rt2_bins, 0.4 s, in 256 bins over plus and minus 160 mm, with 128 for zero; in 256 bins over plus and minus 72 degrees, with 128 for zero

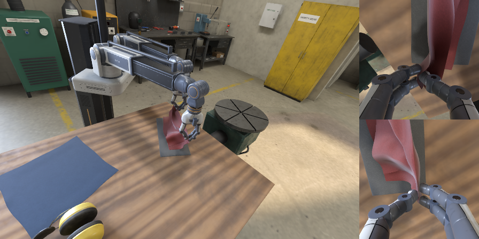R 577 -580 92, 2 0 -100, 97 23 2, 0, tips 0 -9 147, 12 7 148, -12 7 148. L 513 -335 89, 1 0 -100, -97 -22 -1, 0, tips 0 8 145, 12 -4 146, -12 -4 147. Camera 499 -1153 609, 3 80 -60, 99 7 14

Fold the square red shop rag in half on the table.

0 128 128 128 128 128 128 255 128 128 128 128 128 128 128 128 128 128 128 128 128 128 128 255 128 128 128 128 128 128 128 128 128
